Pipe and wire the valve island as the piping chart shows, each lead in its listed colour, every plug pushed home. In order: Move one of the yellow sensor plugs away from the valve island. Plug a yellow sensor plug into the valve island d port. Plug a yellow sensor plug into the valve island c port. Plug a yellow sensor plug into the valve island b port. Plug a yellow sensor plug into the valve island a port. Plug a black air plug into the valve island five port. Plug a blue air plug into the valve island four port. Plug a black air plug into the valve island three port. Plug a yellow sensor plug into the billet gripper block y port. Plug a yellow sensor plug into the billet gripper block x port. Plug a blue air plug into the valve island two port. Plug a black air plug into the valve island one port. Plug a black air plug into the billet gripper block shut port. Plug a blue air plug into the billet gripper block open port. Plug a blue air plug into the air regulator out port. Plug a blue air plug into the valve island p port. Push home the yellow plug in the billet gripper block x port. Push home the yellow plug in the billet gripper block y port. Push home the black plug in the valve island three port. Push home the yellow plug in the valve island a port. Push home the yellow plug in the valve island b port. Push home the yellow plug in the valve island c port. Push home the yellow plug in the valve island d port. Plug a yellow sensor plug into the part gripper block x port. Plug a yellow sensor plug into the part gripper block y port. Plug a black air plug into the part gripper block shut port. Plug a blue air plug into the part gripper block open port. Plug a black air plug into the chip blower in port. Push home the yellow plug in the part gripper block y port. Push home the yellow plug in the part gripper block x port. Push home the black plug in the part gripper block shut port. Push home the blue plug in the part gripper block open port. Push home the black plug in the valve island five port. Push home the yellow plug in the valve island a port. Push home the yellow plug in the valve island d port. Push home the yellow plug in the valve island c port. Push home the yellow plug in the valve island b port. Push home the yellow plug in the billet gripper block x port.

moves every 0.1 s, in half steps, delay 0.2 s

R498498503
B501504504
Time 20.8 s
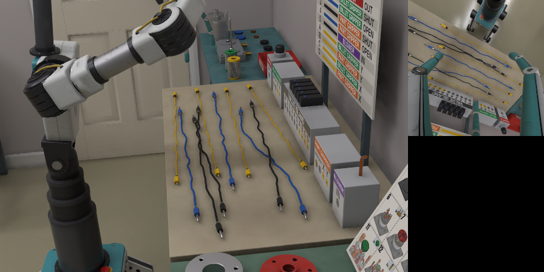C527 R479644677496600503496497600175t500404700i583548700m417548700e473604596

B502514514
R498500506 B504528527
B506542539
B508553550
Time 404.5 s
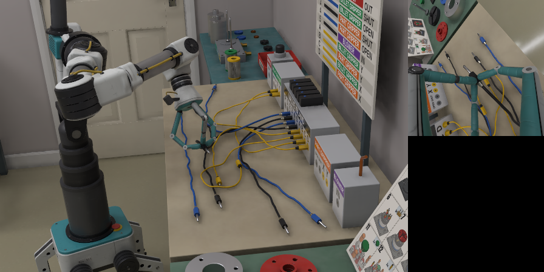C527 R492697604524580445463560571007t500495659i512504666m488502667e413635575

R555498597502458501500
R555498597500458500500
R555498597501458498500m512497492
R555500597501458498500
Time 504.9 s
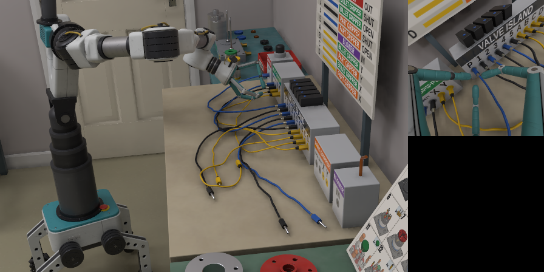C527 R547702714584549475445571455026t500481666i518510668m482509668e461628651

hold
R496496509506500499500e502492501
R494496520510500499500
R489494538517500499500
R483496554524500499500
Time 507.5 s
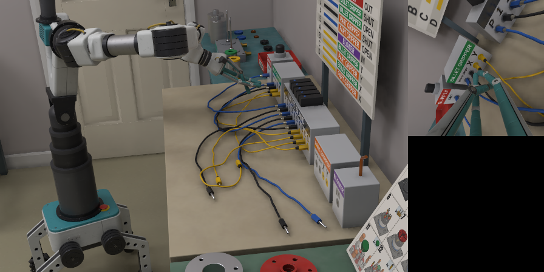C527 R540700747585552502448585495039t500564684i502509713m495501712e466629660

Rt500480513i500496489m502501490
Rt500453523i505496466m497505468
Rt500438520i510499442m490509445
Rt500445512i512501450m485513448
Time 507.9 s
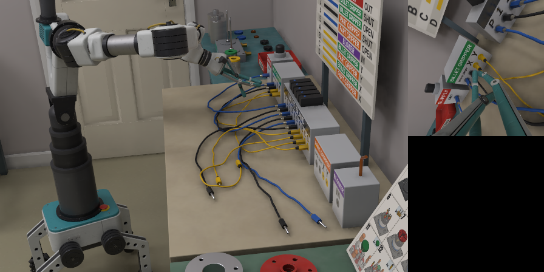C527 R540700747585552502448585495038t500564684i500507708m501496706e466629660

Rt500468503i510501471
Rt500479505i504504491m497506485
Rt500496500i503501494m498501496
Ri501500494
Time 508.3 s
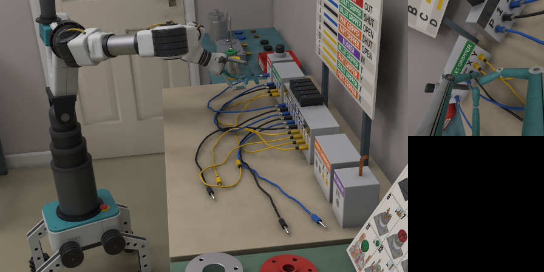C527 R540700747585552502448585495007t500502700i512507652m488507648e466629660

R502498501i500500495
R508502503m500501500
R517506504
R521510504
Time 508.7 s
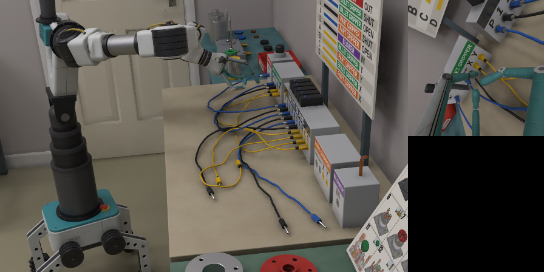C527 R540700747585552502448585495008t500500700i513508646m487507646e466629660

R519508503
R515506503
R508502503
hold
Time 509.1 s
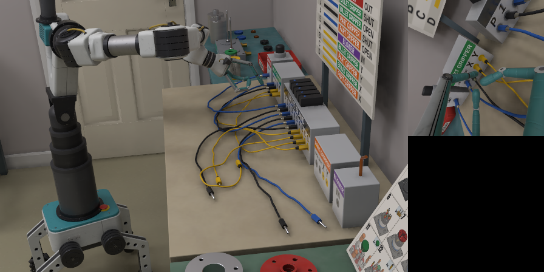C527 R544702748585552502448585495008t500500700i514508646m487508646e467630661

R499498502
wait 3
R504504501
R511514502
R519524503
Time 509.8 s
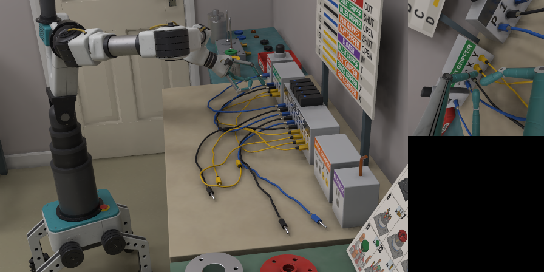C527 R545703748585552502448585495008t500500700i514508646m487508646e467631661

R521530504
R517526504
R509520504
R508510503
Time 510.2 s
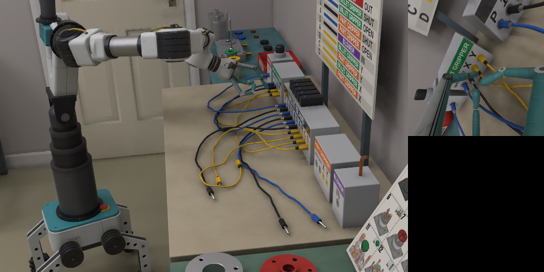C527 R548707748585552502448585495008t500500700i514508646m487508646e468632663

R508504503
R509498501e501496503
R512496501t500499500
R514494500
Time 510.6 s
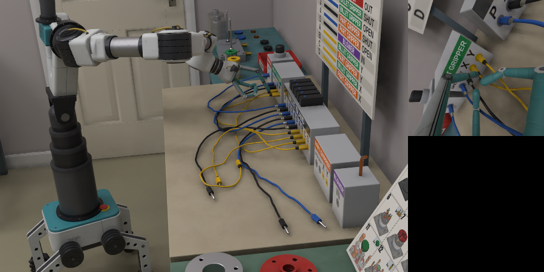C527 R550709748585552502448585495009t500502699i514508646m487508646e469634664

R516494501t500496501
R513494502t500493503
R512496501
hold
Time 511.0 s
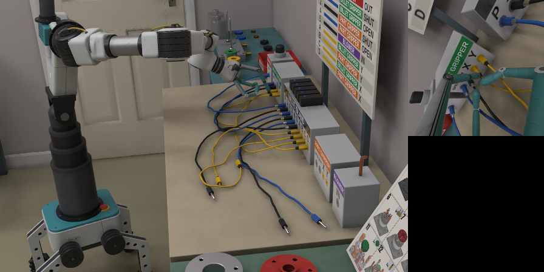C527 R551709749585553503448585495013t500507696i514508646m487508646e469633665

Rt500489505
Rt500487505
Rt500486506
Rt500485506
Rt500484506
Rt500483507
Rt500482507
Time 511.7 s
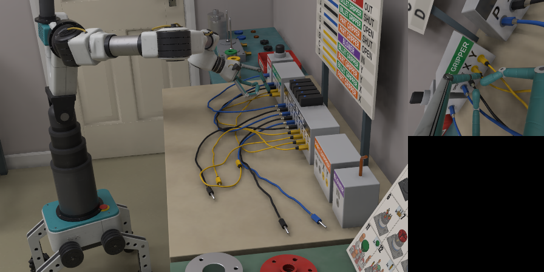C527 R551709749585553503447585495013t500507696i514508646m487508646e469633665

R512496501t500481507
R514496500t500480507
R517496499t500479508
R519496501t500479508
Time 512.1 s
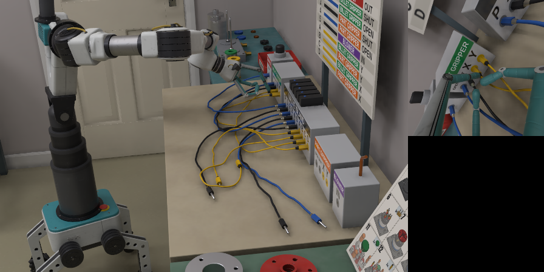C527 R551709749585553503447585495012t500505697i514508646m487508646e469633665

R522496500
Rt500478508
Rt500477508
hold
